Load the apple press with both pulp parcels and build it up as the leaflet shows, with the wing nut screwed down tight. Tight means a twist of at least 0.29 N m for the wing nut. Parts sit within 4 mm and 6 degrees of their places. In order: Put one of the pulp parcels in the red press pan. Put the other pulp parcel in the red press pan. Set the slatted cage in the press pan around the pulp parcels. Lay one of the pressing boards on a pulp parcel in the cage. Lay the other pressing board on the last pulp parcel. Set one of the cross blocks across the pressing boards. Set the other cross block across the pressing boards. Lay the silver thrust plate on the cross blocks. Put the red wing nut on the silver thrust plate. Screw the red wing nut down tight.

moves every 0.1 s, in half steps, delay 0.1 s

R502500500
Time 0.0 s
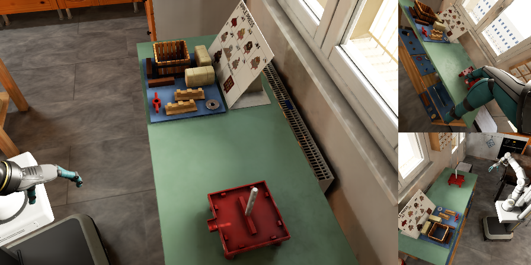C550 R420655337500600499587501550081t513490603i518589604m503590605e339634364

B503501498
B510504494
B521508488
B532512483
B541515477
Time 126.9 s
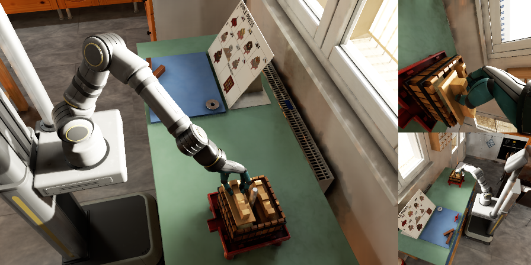C550 R527695358513587452596501526015t513526604i518553605m503554605e441621415

R504508498
R500508498
hold
Rt502517494m500492496
hold
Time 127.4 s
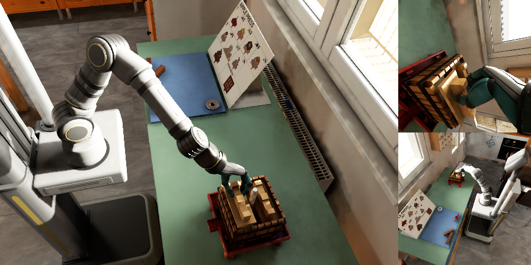C550 R528697358513587452597500526015t513526604i518553605m503554605e442621416

hold
R502504500
R502508500e510508509
R502512502e511512511
R500514502e511512513
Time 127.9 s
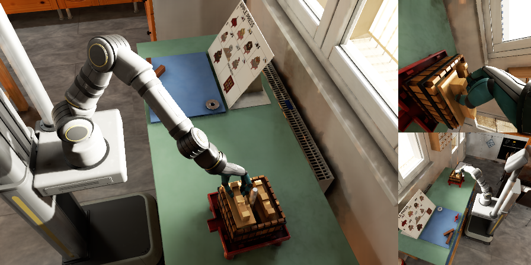C550 R528698358513587452597500526015t513526604i518553605m503553605e443621416

R500516502e511512511
R500518500e513512511
R500518500e513512511
R500518500e513512511
R500514500e511512511
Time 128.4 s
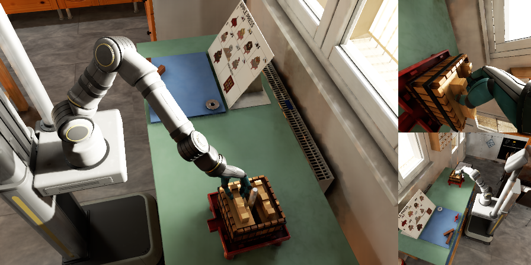C550 R528702358513587452597500526015t513526604i518553605m503553605e446625419

R500512500e511514513
R500508500e509514513
R500508500e509514513
R500506500e509512513
R500508500e509512513
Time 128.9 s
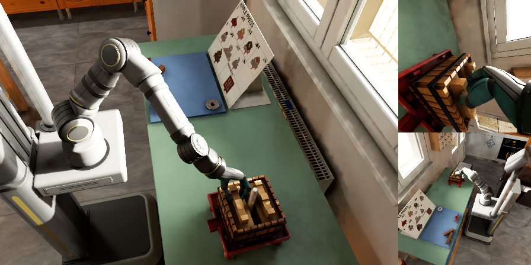C550 R528704358513587452597500526015t513526604i518553605m503553605e448628422

hold
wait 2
Rt501513496i499491497m501494498
Rt500505499i500497499m500498499
R500504498t500499500i500501500m500501500e508510508
Rt500499500m500501500
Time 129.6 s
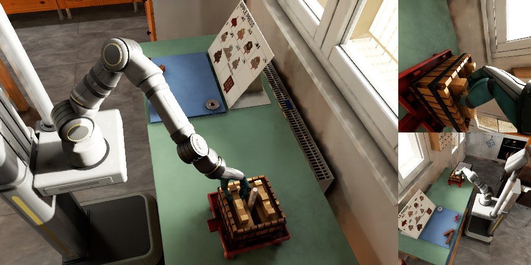C550 R528704358513587452597500526016t512525604i518554605m503554605e449628423

Rt500498500i500502500m500502500
Rt500498500i500503500m500502500
Rt501498500m500502500
Ri501503501
Rt500499500i501503501
hold
Ri501504501
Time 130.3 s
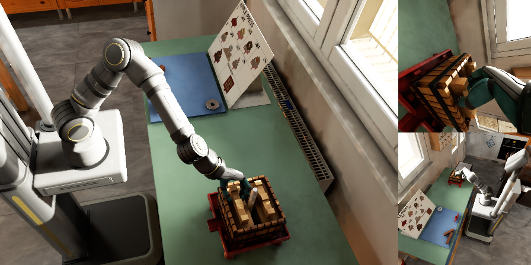C550 R527704358513587452597500526022t512522604i518556605m503557605e449629424

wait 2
R500496502
R500488506i500504501e495502512
R499474514i500504500
R499460524t500499500i499499500
R494442538t500498500m500501500
R487434547
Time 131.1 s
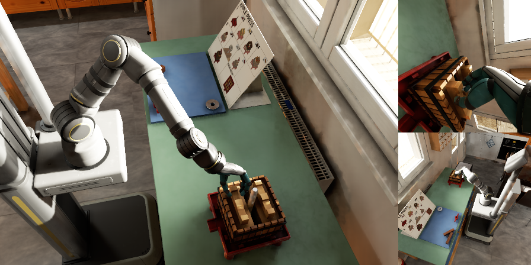C550 R527698362513587452597500526025t512521604i518559605m503558605e446628427

R488448537
R493472520
hold
hold
hold
R504490532t500496501i500504500m500504501
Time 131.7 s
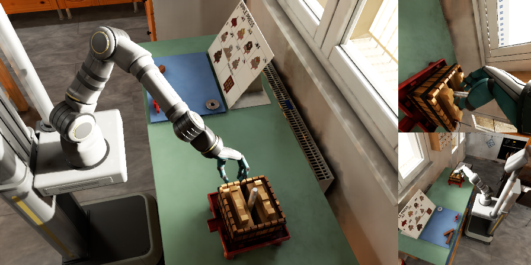C550 R525691366513587452597500526026t512520604i518558605m503558605e440625430

R508480567502500502500
R506472599508500504500i500503500
R499470612516502505500
R489468618524504503500e451508553
R481468613526504500500e445504547
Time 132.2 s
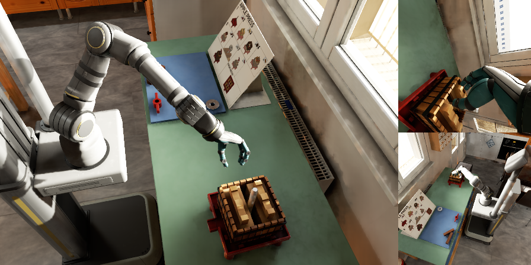C550 R526688381512589455597501526033t512517605i518562606m503562606e435626437

R485478581520504499500
R491488542512502499500
hold
hold
hold
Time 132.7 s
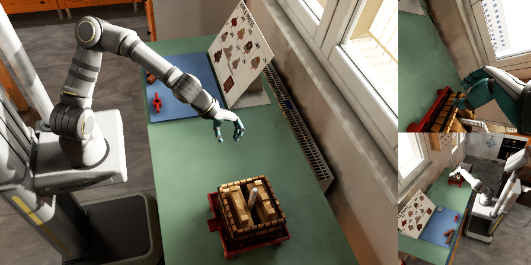C550 R523683397511594466597497523033t512517605i518562606m503562606e427626444

hold
hold
R502500496
hold
hold
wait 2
